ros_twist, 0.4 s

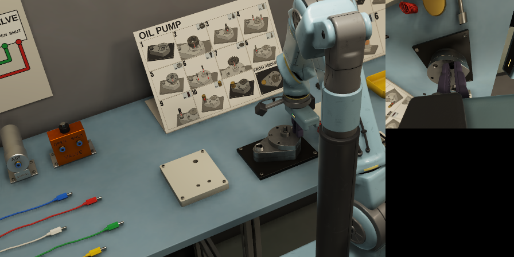R 423 -57 74, -1 0 -100, -100 7 0, 8. Camera -518 540 972, 75 -25 -61, -40 -91 -12

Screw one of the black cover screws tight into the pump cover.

twist: {linear: {x: -0.005, y: -0.008, z: -0.003}, angular: {x: -0.01, y: 0.00, z: -2.24}}
gripper: {position: 0.000}
